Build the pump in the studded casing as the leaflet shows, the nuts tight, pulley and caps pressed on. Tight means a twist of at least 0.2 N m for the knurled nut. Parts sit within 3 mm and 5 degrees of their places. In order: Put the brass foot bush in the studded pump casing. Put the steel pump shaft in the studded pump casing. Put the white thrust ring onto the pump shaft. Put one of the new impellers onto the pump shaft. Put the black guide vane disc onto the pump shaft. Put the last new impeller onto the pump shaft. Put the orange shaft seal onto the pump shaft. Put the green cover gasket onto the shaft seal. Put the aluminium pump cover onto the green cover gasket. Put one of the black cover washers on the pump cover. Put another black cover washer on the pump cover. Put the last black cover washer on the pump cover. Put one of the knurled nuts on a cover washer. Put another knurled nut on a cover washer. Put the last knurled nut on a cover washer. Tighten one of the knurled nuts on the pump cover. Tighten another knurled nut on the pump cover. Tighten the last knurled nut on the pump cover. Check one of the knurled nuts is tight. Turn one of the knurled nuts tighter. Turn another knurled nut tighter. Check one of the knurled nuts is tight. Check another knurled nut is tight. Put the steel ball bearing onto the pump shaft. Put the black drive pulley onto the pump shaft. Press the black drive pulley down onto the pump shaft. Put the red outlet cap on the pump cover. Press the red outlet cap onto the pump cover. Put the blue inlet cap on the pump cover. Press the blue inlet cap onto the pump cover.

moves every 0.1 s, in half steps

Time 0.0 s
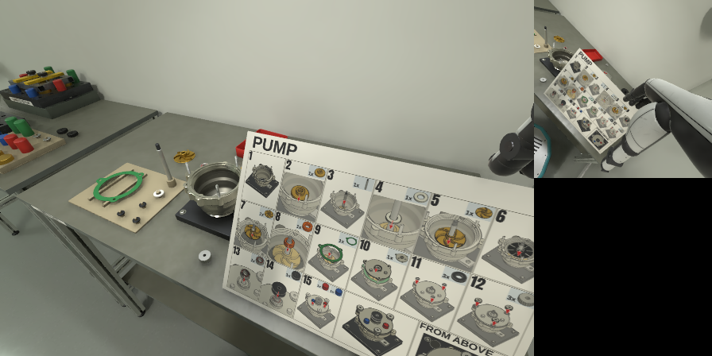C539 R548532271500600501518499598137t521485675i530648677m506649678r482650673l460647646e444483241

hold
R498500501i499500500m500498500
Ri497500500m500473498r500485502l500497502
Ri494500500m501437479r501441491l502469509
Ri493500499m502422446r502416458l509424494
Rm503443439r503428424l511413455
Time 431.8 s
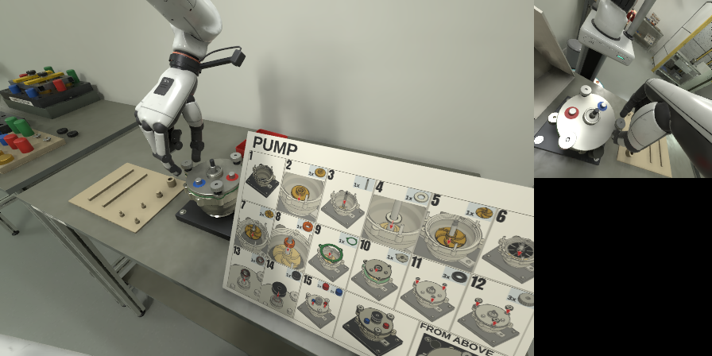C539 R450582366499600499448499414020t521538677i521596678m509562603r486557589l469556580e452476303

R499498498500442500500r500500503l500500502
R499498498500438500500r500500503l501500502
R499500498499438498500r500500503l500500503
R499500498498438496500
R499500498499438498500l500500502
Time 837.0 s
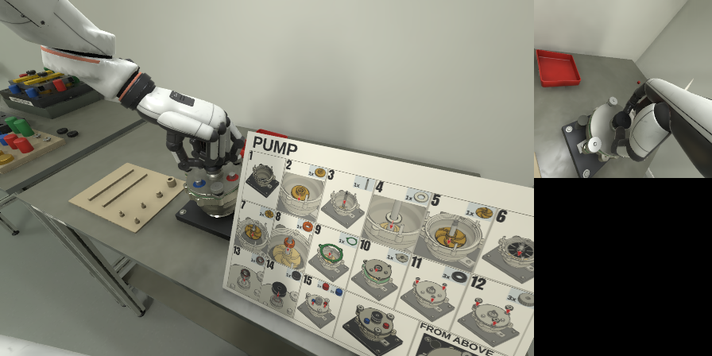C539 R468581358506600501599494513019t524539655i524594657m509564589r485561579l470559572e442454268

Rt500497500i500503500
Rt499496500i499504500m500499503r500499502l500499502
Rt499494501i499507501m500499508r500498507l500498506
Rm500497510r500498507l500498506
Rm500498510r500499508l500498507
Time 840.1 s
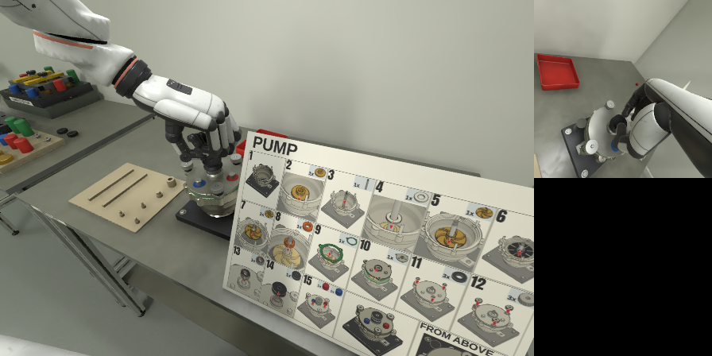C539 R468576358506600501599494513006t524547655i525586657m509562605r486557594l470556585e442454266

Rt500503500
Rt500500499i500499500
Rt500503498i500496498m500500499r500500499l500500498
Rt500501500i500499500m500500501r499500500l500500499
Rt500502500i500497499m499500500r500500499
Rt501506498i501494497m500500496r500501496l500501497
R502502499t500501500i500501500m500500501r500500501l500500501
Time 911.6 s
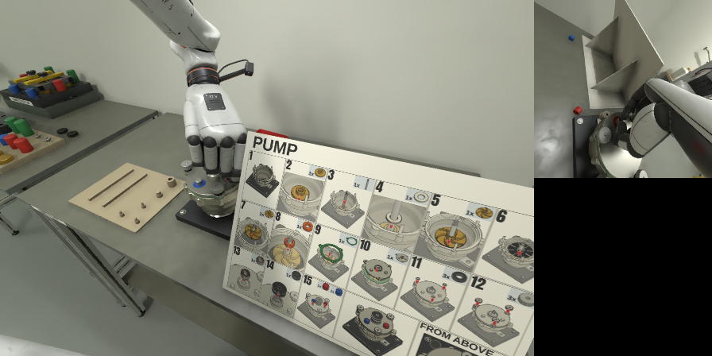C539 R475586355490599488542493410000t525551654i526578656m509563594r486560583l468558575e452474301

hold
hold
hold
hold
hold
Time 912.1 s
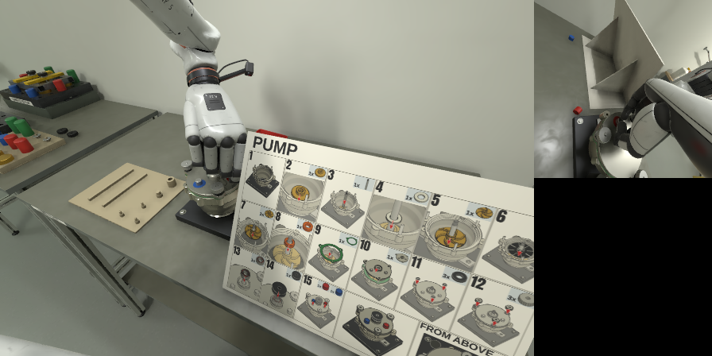C539 R475586355490599488542493410000t525551654i526578656m509563594r486560583l468558575e452474301

hold
hold
hold
hold
hold
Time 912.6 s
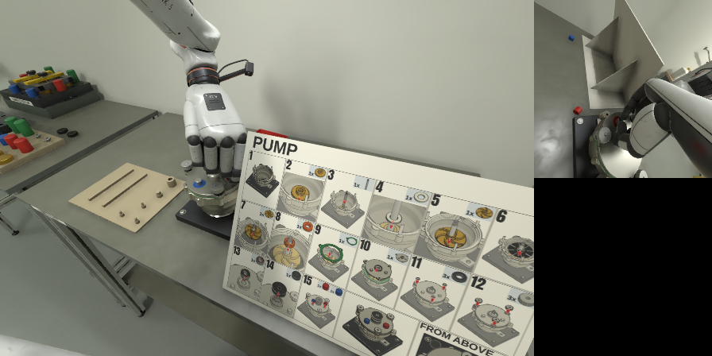C539 R475586355490599488542493410000t525551654i526578656m509563594r486560583l468558575e452474301

hold
hold
hold
hold
hold
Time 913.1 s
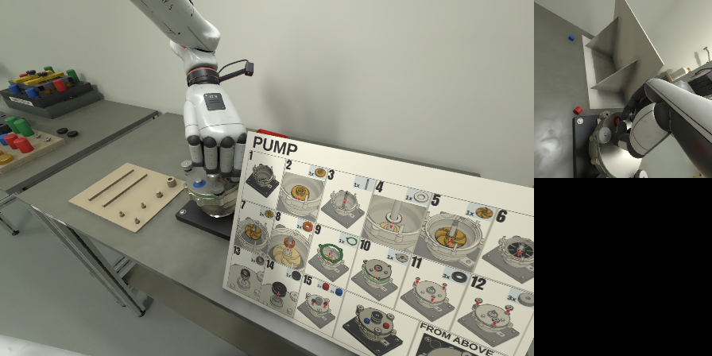C539 R475586355490599488542493410000t525551654i526578656m509563594r486560583l468558575e452474301

hold
hold
hold
hold
hold
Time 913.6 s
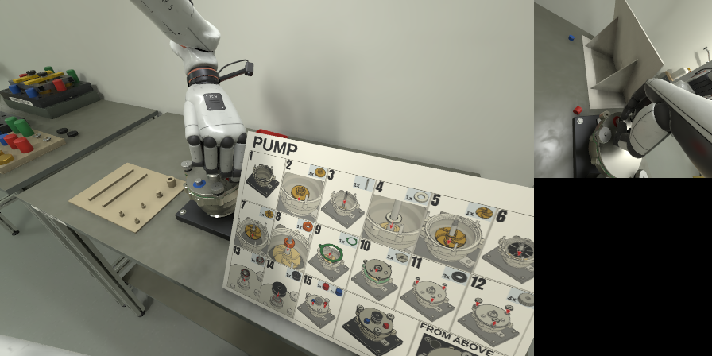C539 R475586355490599488542493410000t525551654i526578656m509563594r486560583l468558575e452474301

hold
hold
hold
hold
hold
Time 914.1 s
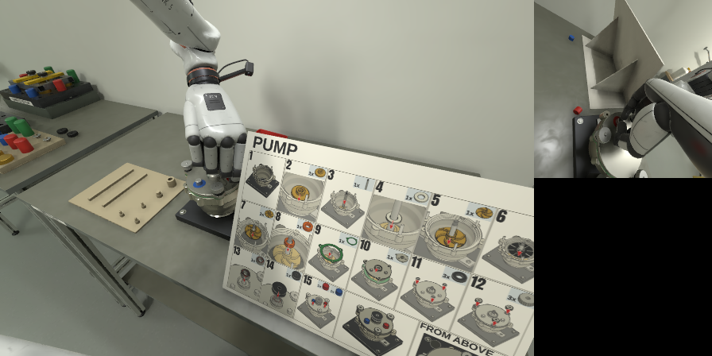C539 R475586355490599488542493410000t525551654i526578656m509563594r486560583l468558575e452474301

hold
hold
hold
hold
hold
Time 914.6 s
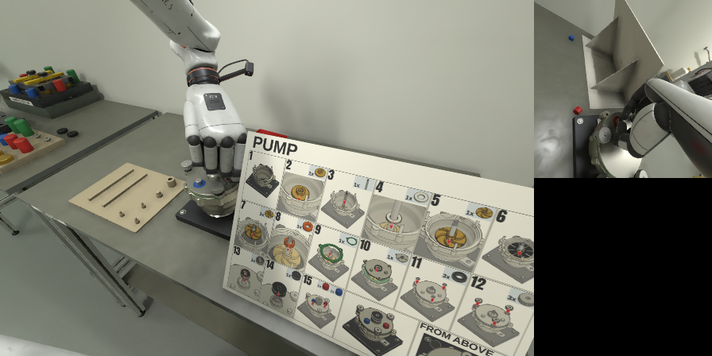C539 R475586355490599488542493410000t525551654i526578656m509563594r486560583l468558575e452474301

hold
hold
hold
hold
hold
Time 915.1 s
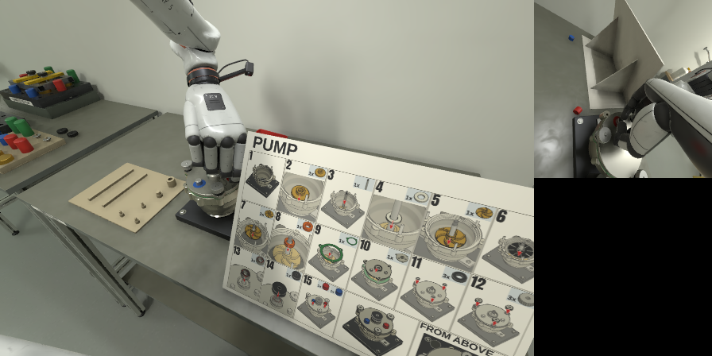C539 R475586355490599488542493410000t525551654i526578656m509563594r486560583l468558575e452474301

hold
hold
hold
hold
hold
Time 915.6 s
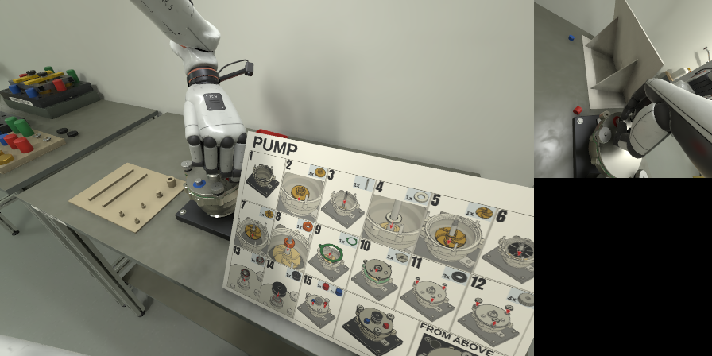C539 R475586355490599488542493410000t525551654i526578656m509563594r486560583l468558575e452474301

hold
hold
hold
hold
hold
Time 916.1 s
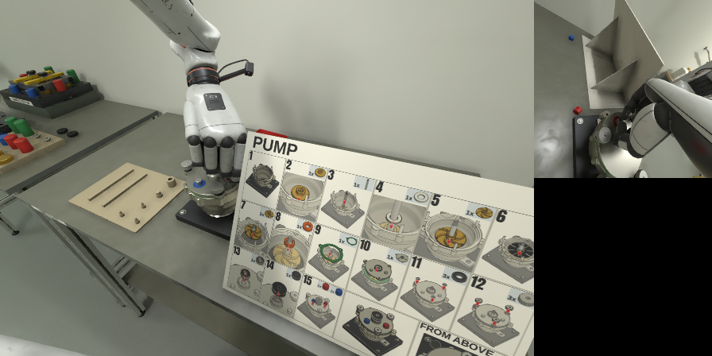C539 R475586355490599488542493410000t525551654i526578656m509563594r486560583l468558575e452474301

hold
hold
hold
hold
hold
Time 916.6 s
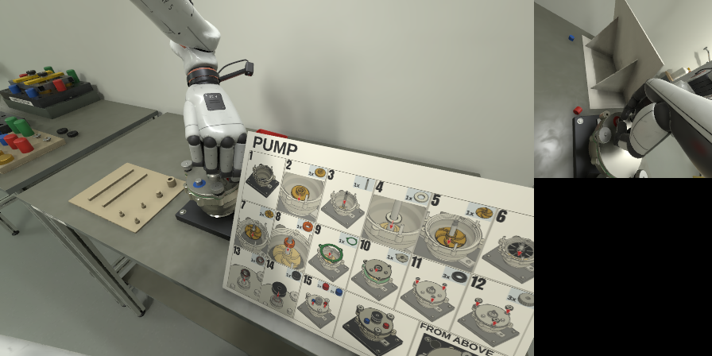C539 R475586355490599488542493410000t525551654i526578656m509563594r486560583l468558575e452474301

hold
hold
hold
hold
hold
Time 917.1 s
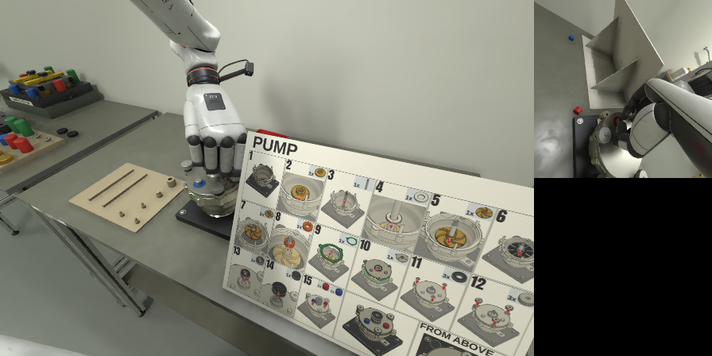C539 R475586355490599488542493410000t525551654i526578656m509563594r486560583l468558575e452474301

hold
hold
hold
hold
hold
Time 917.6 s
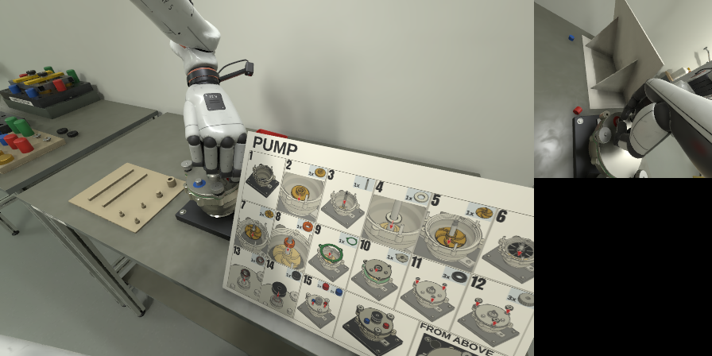C539 R475586355490599488542493410000t525551654i526578656m509563594r486560583l468558575e452474301

hold
hold
hold
hold
hold
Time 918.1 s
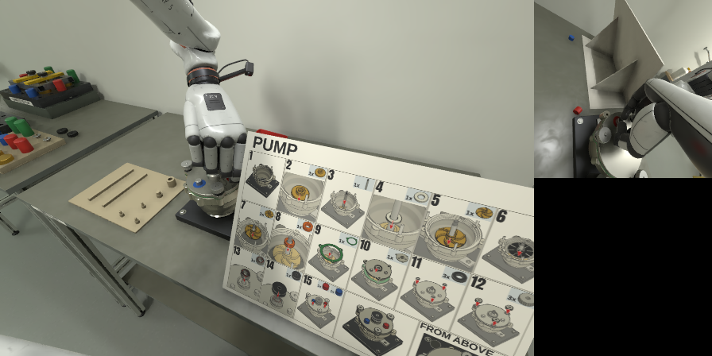C539 R475586355490599488542493410000t525551654i526578656m509563594r486560583l468558575e452474301

hold
hold
hold
hold
hold
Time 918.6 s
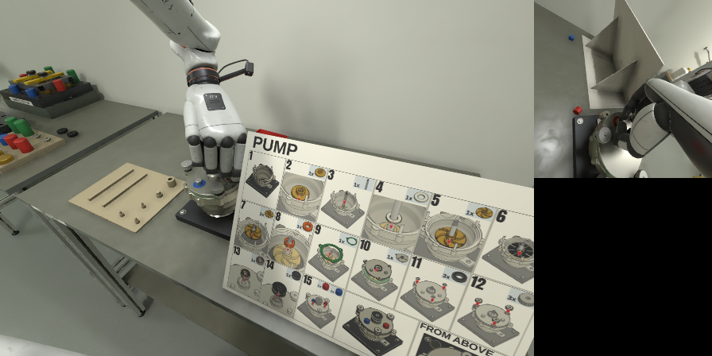C539 R475586355490599488542493410000t525551654i526578656m509563594r486560583l468558575e452474301

hold
hold
hold
hold
hold
